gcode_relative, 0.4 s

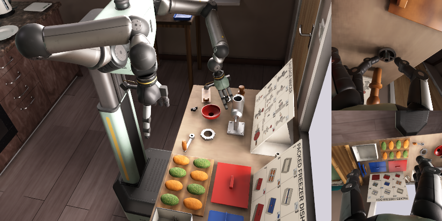R 310 -453 475, 0 0 -100, 0 100 0, 126, tips 0 -75 145, 23 74 147, 0 74 147, -23 74 147. L 461 212 28, 24 11 -96, -39 92 1, 35, tips 0 27 145, 23 -102 129, 0 -25 147, -23 -98 133. Base. Camera 619 -1113 1154, -28 69 -67, 96 27 -11

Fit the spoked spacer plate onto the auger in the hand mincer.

T2 G91 G1 X0.0 Y-0.2 Z-1.4 A0.0 B0.0 C0.0 S30.3
T2 M100 (thumb) 0.0 -3.3 0.2
T2 M100 (middle) 0.0 3.5 0.3
